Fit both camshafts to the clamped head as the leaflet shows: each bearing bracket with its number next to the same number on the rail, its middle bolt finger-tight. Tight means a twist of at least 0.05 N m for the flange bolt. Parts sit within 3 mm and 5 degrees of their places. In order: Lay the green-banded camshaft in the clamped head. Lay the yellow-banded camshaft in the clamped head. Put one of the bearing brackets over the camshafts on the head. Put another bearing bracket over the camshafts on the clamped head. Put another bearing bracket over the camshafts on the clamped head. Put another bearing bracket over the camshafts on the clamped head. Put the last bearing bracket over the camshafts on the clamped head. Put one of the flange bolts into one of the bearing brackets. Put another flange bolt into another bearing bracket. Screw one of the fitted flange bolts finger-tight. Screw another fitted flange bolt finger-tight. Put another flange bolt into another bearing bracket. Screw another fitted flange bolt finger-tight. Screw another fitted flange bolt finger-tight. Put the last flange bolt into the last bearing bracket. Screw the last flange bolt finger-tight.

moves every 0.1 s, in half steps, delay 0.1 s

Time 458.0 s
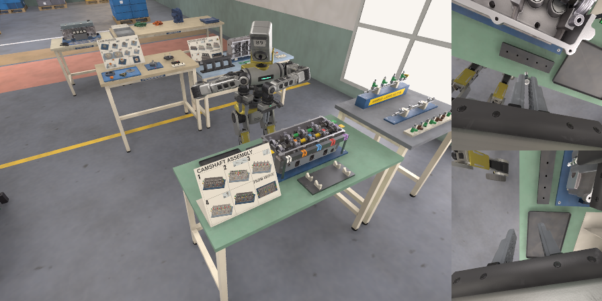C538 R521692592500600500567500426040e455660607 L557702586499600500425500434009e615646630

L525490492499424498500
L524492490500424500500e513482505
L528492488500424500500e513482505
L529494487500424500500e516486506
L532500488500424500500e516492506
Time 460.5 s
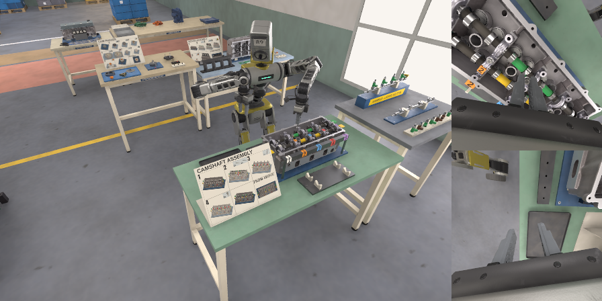C538 R521692592500600500567500426040e455660608 L603698570500600500537500593009e630636637

L534500488500424500500
L536500487500424500500
L534502488500428500500
L527504491500436500500
L518510492500448500500e505514496
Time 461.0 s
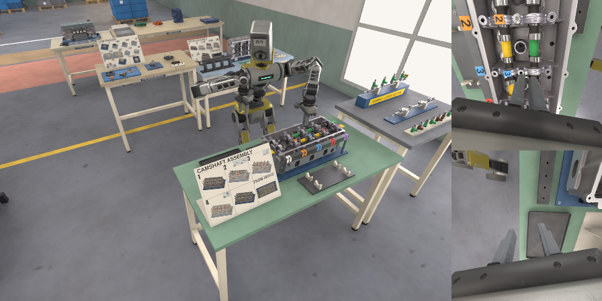C538 R521692592500600500567500426040e455660608 L612699567500600500468500595009e630637636

L513518495500470500500e510522493
L507522497500488500500e511520495
Le506510498
L500504500
hold
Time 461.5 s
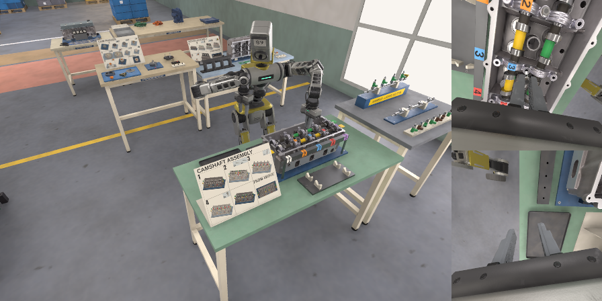C538 R521692592500600500567500426040e455660607 L614702566500600500450500587009e632640635

hold
L499502498
hold
L497502499
hold
L500504500
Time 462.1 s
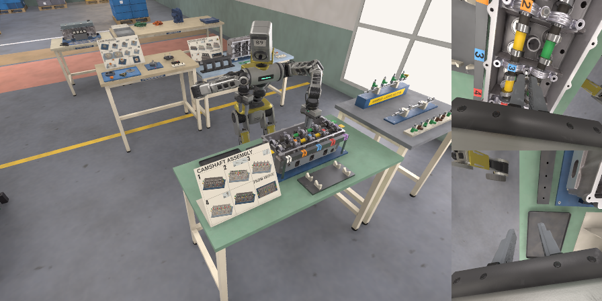C538 R521692592500600500567500426040e455660607 L614703566500600500450500587009e632641635

L502508499
L501508497
L499506498
L499508498
hold
hold
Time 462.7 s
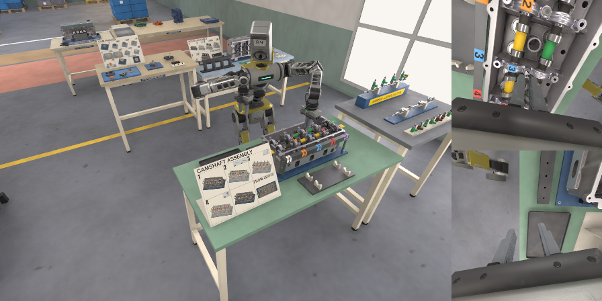C538 R521692592500600500567500426040e455660607 L614703565500600500450500587009e632641635

L499502498
L499498498
L498496501
hold
L498500501
L500504500
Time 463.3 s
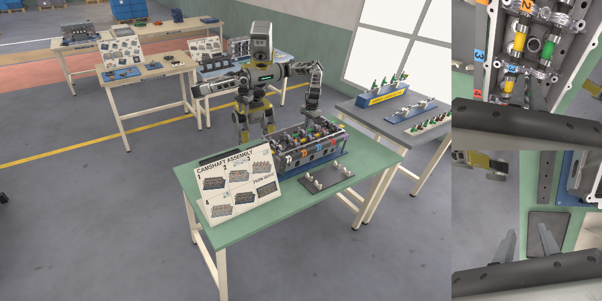C538 R521692592500600500567500426040e455660607 L614703565500600500450500587009e632641635

L500508500
L500510500
hold
hold
hold
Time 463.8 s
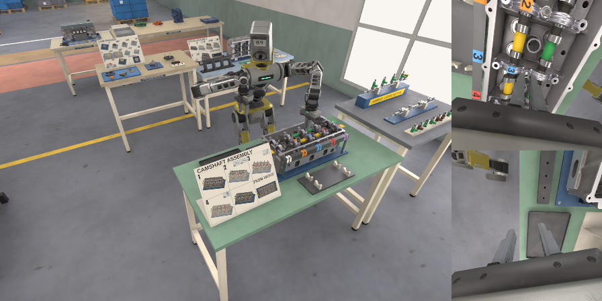C538 R521692592500600500567500426040e455660607 L614705565500600500450500587009e632642635

L499504503500484500500
L500510504500466500500
L501514502500460500500
L500516500500462500500
L500516500500462500500
